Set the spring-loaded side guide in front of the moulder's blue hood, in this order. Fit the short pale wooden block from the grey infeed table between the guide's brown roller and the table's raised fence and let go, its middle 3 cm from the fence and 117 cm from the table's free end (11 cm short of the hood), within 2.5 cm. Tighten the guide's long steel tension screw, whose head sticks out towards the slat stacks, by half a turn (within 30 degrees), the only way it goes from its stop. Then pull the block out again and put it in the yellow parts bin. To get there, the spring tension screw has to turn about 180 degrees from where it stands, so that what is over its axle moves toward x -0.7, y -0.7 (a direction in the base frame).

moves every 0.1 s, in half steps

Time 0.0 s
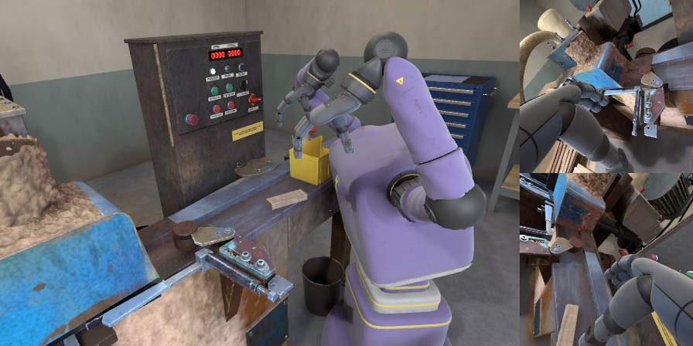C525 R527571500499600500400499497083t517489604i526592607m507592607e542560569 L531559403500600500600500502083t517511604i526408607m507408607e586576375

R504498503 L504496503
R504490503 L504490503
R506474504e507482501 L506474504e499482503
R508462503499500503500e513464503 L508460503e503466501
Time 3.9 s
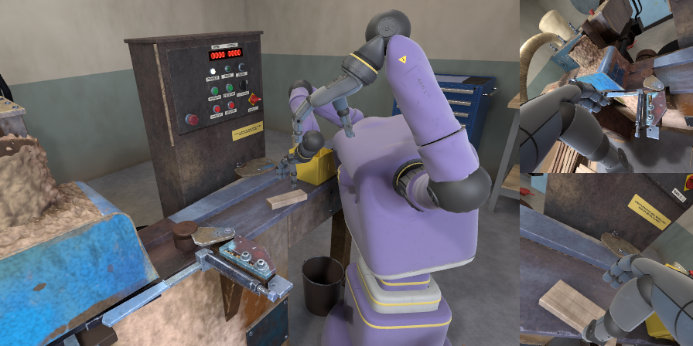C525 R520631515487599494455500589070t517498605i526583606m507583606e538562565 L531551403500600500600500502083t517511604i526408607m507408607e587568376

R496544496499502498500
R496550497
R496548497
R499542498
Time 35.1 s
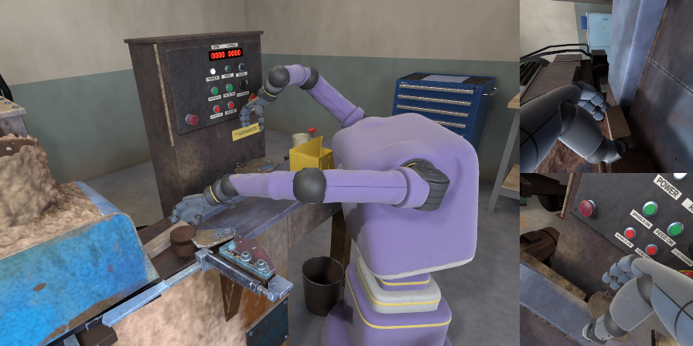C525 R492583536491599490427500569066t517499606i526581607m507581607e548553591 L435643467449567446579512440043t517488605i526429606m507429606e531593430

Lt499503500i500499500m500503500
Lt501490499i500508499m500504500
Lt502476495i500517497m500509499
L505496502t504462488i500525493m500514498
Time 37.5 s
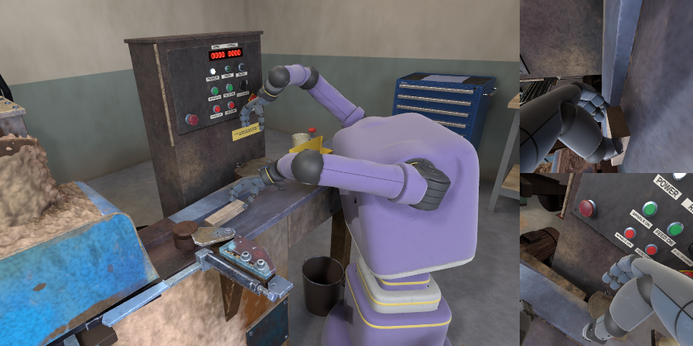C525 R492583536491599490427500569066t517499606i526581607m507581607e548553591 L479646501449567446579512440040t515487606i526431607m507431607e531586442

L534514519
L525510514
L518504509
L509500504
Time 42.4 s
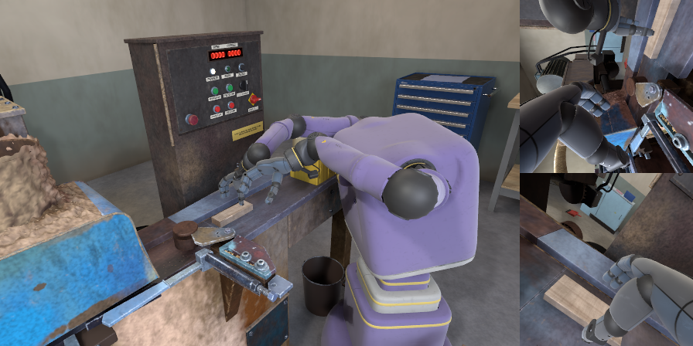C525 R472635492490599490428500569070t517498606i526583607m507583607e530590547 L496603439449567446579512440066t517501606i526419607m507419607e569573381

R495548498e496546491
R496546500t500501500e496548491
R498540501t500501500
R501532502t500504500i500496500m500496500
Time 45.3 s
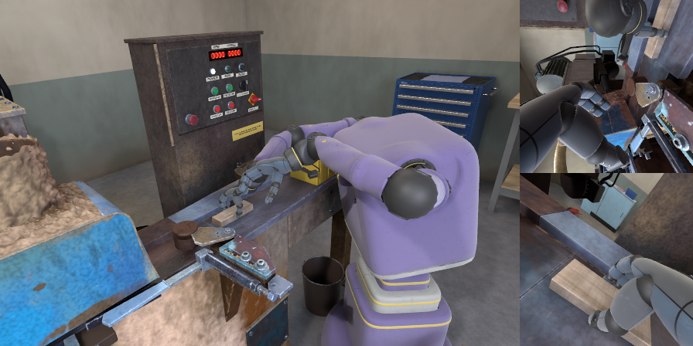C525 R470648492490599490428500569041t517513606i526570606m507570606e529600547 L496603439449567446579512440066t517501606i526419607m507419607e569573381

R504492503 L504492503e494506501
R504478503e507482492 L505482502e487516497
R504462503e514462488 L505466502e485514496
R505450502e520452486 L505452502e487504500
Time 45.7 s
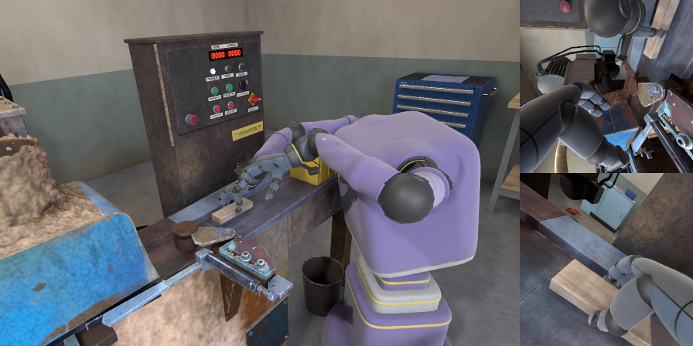C525 R470644492490599490428499569041t517513606i526570606m507570606e530596546 L496599439448567446579512440066t517501606i526419607m507419607e568575380

R504444503e521448485 L505446502e488498504
R502448504e521452485 L503450501e491492504
R504452503501500502500e520458486 L501454502e492486506
R504458503e519462484 L501456502e495484507
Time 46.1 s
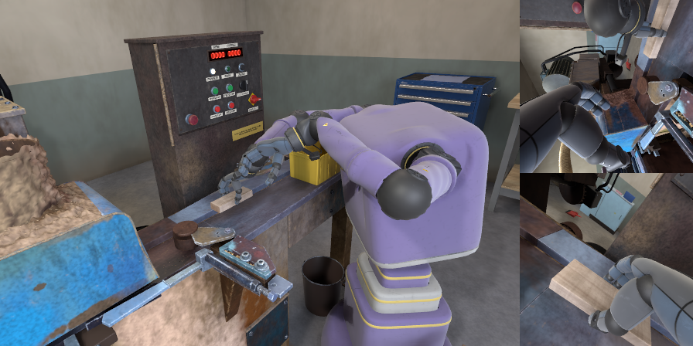C525 R471632492489599491428499569041t517513606i526570606m507570606e535584544 L497588439448566446579512440066t517501606i526419607m507419607e566573381

R502456504e519462484 L502456504e495484507
R502458504e519464484 L501458502500498500500e495484507
R504458503e520464481 L502458504e496484509
R504456503e520464481 L502458504500500500500e496486509
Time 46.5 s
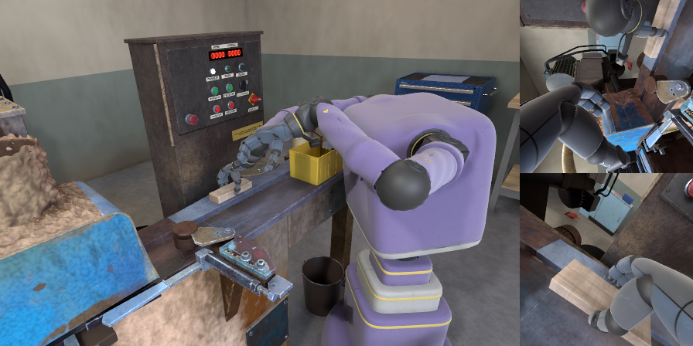C525 R470624492489599491428499570041t517513606i526570606m507570606e538575541 L496579439449567446579512440066t517501606i526419607m507419607e566569382

R504458503e521466479 L501460502e496490509
R502470504499500498500e521472479 L501470502e496496509
R502484504e513486482 L499484503499500498500e491510509
R501494502 Le490518507
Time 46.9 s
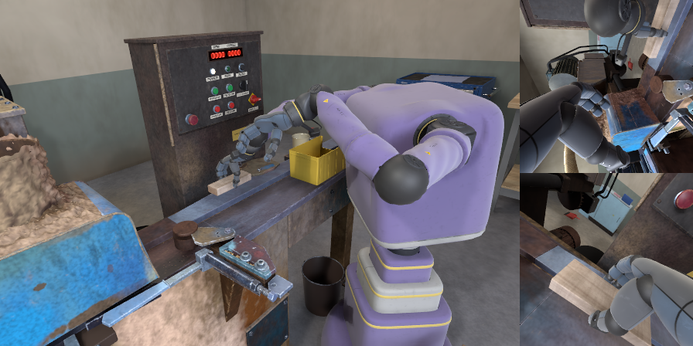C525 R470617492490599490428500570041t517513606i526570606m507570606e542569538 L496573439449567446579512440066t517501606i526419607m507419607e565568384

hold
hold
R506492504
hold
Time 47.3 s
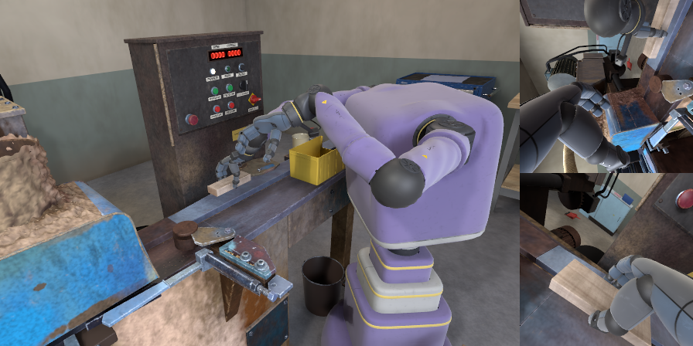C525 R470618492490599490428500570041t517513606i526570606m507570606e542569538 L496573439449567446579512440066t517501606i526419607m507419607e564569385

R504488504
R502476504
R505464506498506501500e501498502
R513456512495516503500e498496514
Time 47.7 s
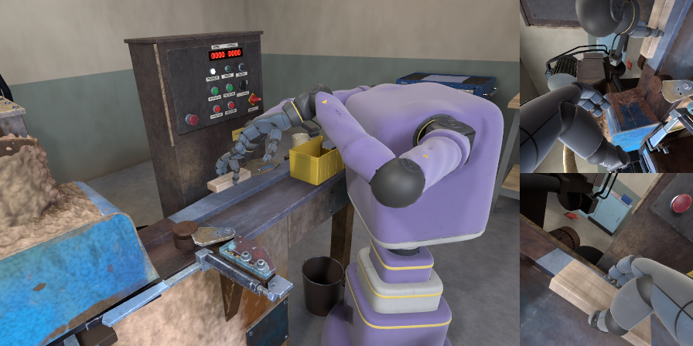C525 R470614492490599490429500571041t517513606i526570606m507570606e542568538 L496573439449567446579512440066t517501606i526419607m507419607e564569385

R521464519488526504500t505537487e491496527
R528478524483536506500e487494531
R530492530481544507500
R532494529479548508500
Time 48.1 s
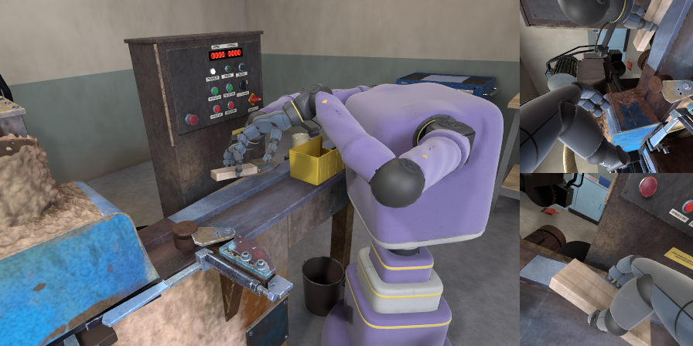C525 R475609496482597483450506586041t518513606i526570606m507570606e539566546 L496573439449567446579512440066t517501606i526419607m507419607e564569385

R534498528479548506500 L503498501
R535498530480548505500
R533498530480548505500e493502530
R532498529479548506500e493502530
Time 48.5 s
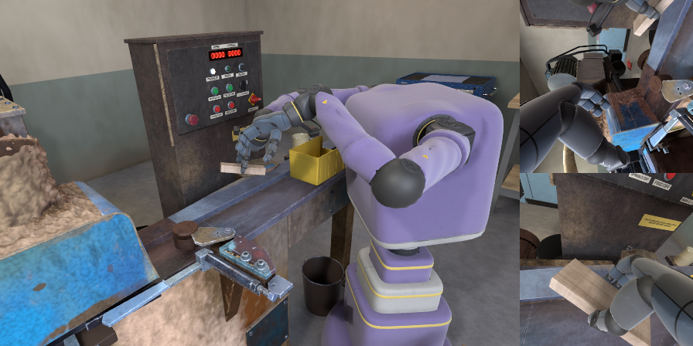C525 R482609502469592477483519597041t518513606i526570606m507570606e537567554 L496573439449567446579512440066t517501606i526419607m507419607e564570384

R534498528479548506500e494498528
R534498528479548506500e496488527
R532498529481550507500e499482530
R532498529481548507500e499474525
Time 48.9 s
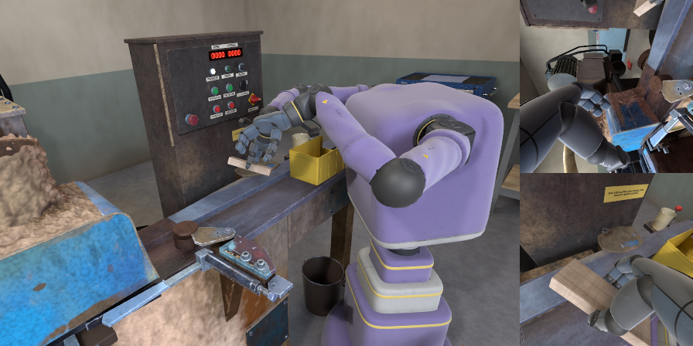C525 R488609508455586477517534592041t518513606i526570606m507570606e536564561 L496573439449567446579512440066t517501606i526419607m507419607e564570384

R533498526479548506500e501472529
R533496526479548506500e500484531
R534498528480548505500
R531498527483550502500
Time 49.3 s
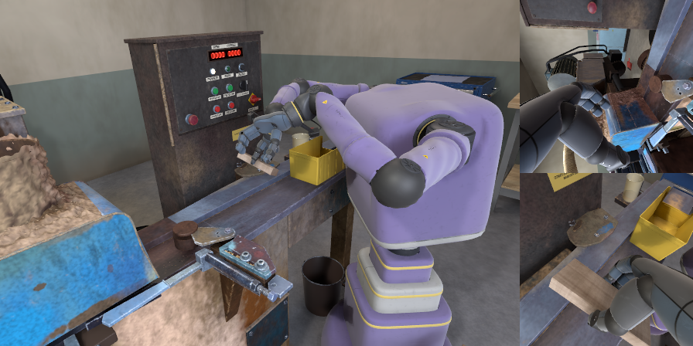C525 R495609513443580482546549574041t518513606i526570606m507570606e536561568 L496573439449567446579512440066t517501606i526419607m507419607e564570384

R530496525487550496500
R530496525489550492500e502494517
R531494527492550488500t503537487e504486516
R531494527493550486500e502490513
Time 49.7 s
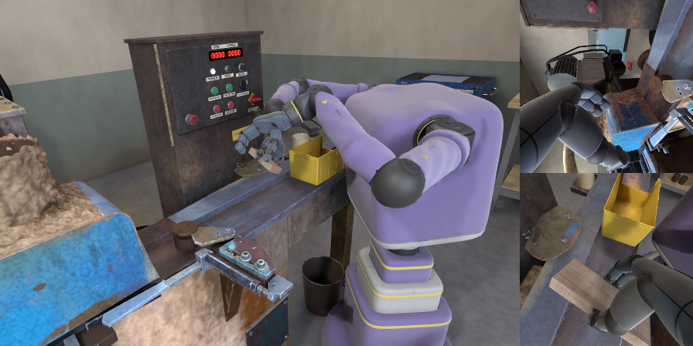C525 R501609519443582497572551547041t518513606i526570606m507570606e537560573 L496573439449567446579512440066t517501606i526419607m507419607e564569384

R530496525493550486500e500506518
R529496526493550486500e499510521
R530496528494550483500
R530494528494550483500
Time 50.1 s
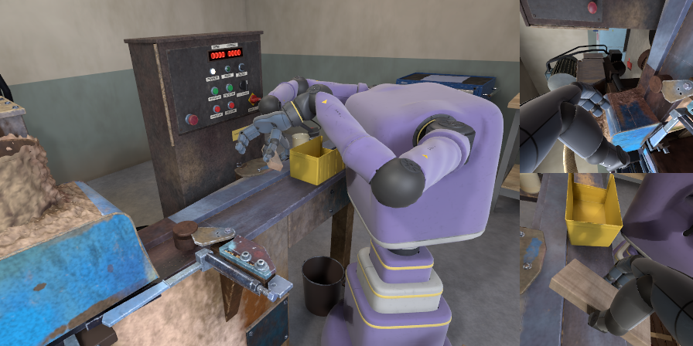C525 R508609525455589512589543512041t517513606i526570606m507570606e537561578 L496573439449567446579512440066t517501606i526419607m507419607e564569384

R531494527493550486500
R529496526493550486500
R530496528493548486500
R530496528493548486500
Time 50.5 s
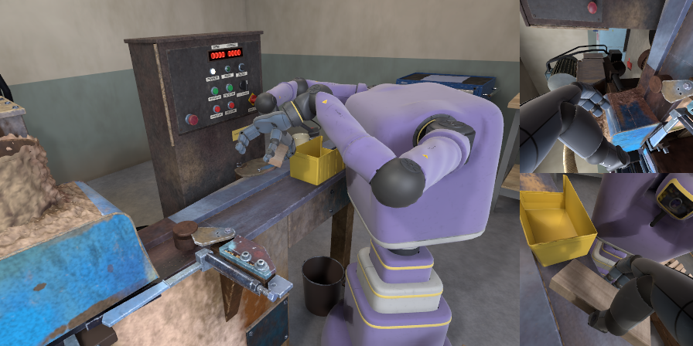C525 R515609530472594521591533475041t517513606i526570606m507570606e538563587 L496573439449567446579512440066t517501606i526419607m507419607e564569384

R530496528493550486500
R530496528495550485500
R536496536495544485500
R546496547495534489500
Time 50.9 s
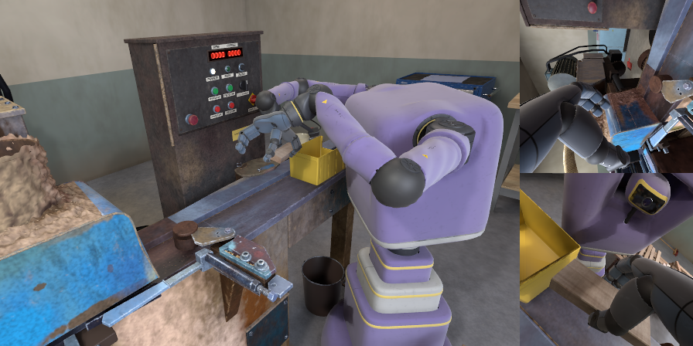C525 R522609537491597523579521442041t517513606i526570606m507570606e542565600 L496573439449567446579512440066t517501606i526419607m507419607e564569384

R558496563496524493500
R572498576498512496500
R581500585
R584500588
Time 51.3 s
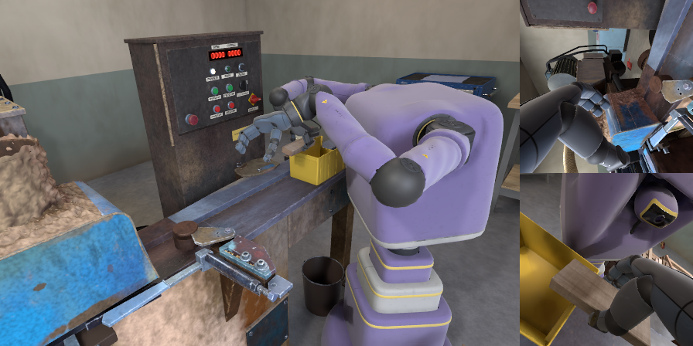C525 R537609553496598522572518433041t517513606i526570606m507570606e554567619 L496573439449567446579512440066t517501606i526419607m507419607e564569384

R582500589
R581498585
R566498570
R547498548
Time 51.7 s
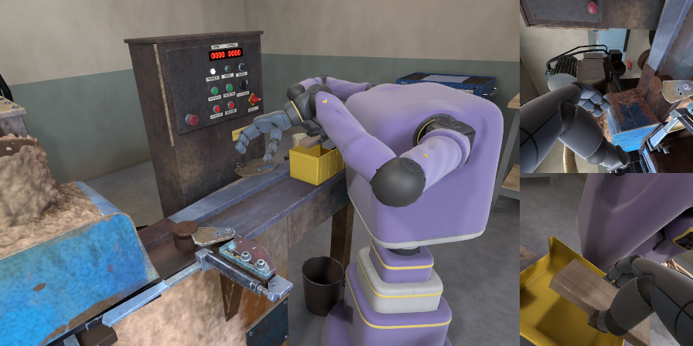C525 R554610570496598522572518433041t517513606i526570606m507570606e572569636 L496573440449567446579512440066t517501606i526419607m507419607e564569384

R527498527
hold
R503498501
hold
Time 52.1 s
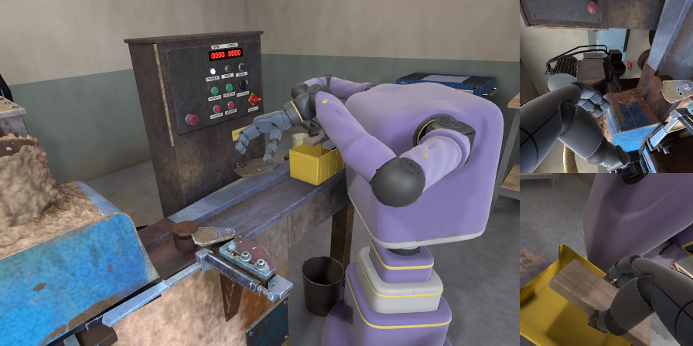C525 R557610574497598522573518434041t517513606i526570606m507570606e577569638 L496573440449567446579512440066t517501606i526419607m507419607e564569384

hold
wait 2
R501496497
hold
hold
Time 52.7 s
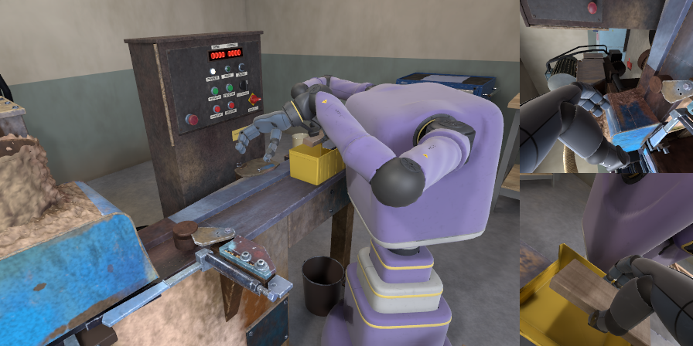C525 R557610573497597522573518434041t517513606i526570606m507570606e576569638 L496573440449567446579512440066t517501606i526419607m507419607e564569384

hold
R502508499
R503522501
R504540504
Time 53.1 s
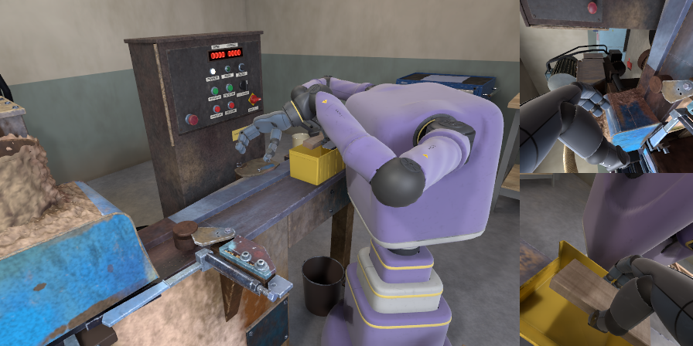C525 R557613574497597522573518434041t517513606i526570606m507570606e576570638 L496573440449567446579512440066t517501606i526419607m507419607e564569384

R505554506
R505562506t502537487
R505566506
R505566506500498500500
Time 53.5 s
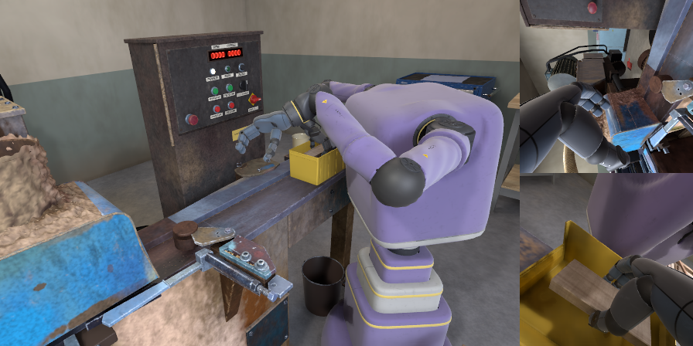C525 R558628575497597522573517434041t517513606i526570606m507570606e578575639 L496573440449567446579512440066t517501606i526419607m507419607e564569384

R503562505
R504556503
R504548503
R503540501t503534489i500475492m500485497
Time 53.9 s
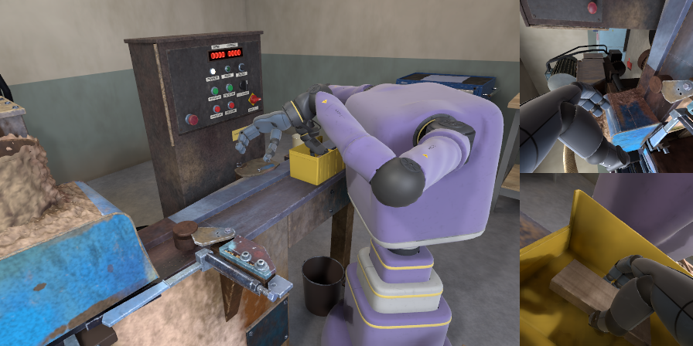C525 R558641576497597522573517434041t517513606i526570606m507570606e578580639 L496573440449567446579512440066t517501606i526419607m507419607e564569384

R502532499t502526494i500481495m500489498
R504522498t500509499i500493499m500496500
R504510498t500499500i500501500m500501500
R502496499t500497500i500503500m500503500
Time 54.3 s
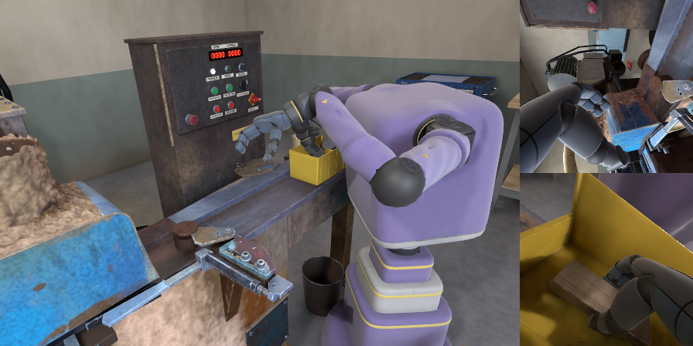C525 R558645576497597522573517434045t516510606i526571607m507571607e577582638 L496573440449567446579512440066t517501606i526419607m507419607e564569384

R502484499t500499500i500502500m500502500
R502464499t500498500i500503500m500503500
R500446500t500489499i500509500m500509500
R499428498t500490500i500507500m500507500
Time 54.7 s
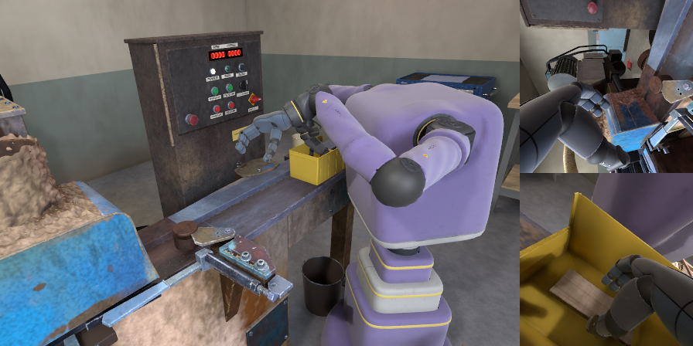C525 R557636576496598522573517434058t516504606i526577607m507577607e578580639 L496573440449567446579512440066t517501606i526419607m507419607e564569384

R497414495t500493500i500504500m500504500e496468500
R493404490t500499500e489464496
R485402483e475466486
R475410472
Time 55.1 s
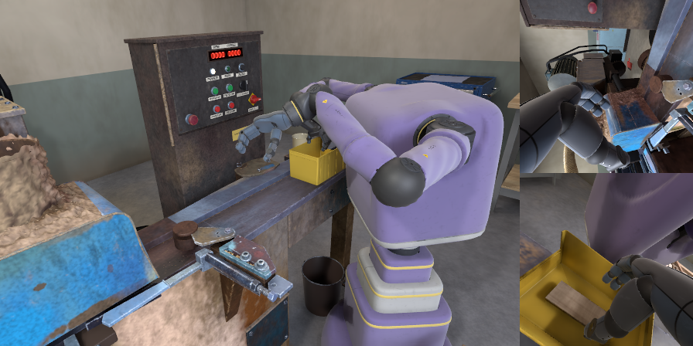C525 R555616573496597522573518434063t516501606i526579607m507579607e576572638 L496573440449567446579512440066t517501606i526419607m507419607e564570384

R469422464499500498500
R472444467
R481466476
R492482488
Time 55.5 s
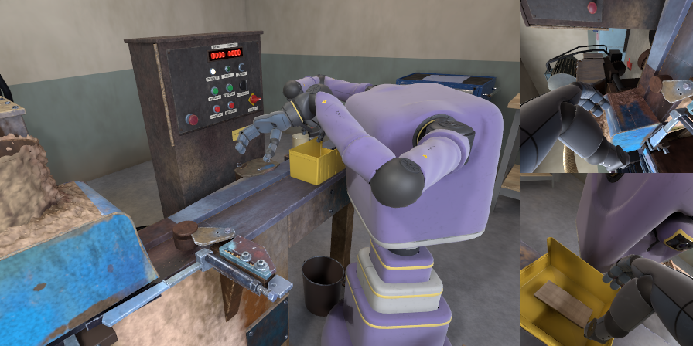C525 R549605567497598522573517434063t516501606i526579607m507579607e567568632 L496573440449567446579512440066t517501606i526419607m507419607e564570385

hold
hold
hold
hold
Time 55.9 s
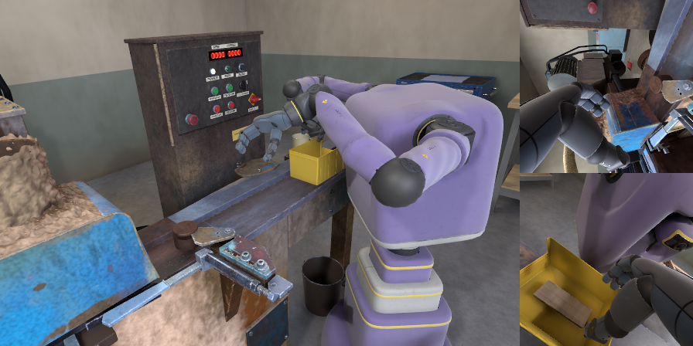C525 R549605567497598522573517434063t516501606i526579607m507579607e567568632 L496573440449567446579512440066t517501606i526419607m507419607e564570384

hold
hold
hold
hold
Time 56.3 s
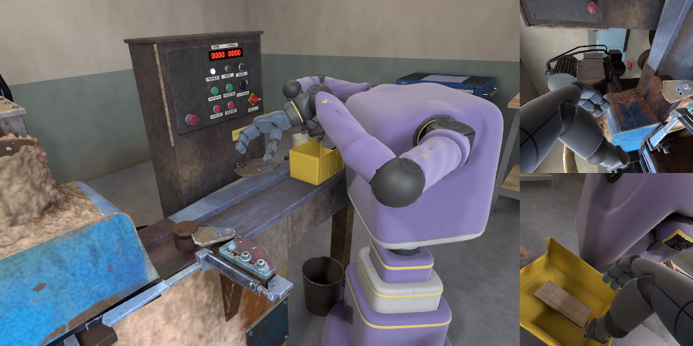C525 R549605567497598522573517434063t516501606i526579607m507579607e567568632 L496573439449567446579512440066t517501606i526419607m507419607e564570384

done
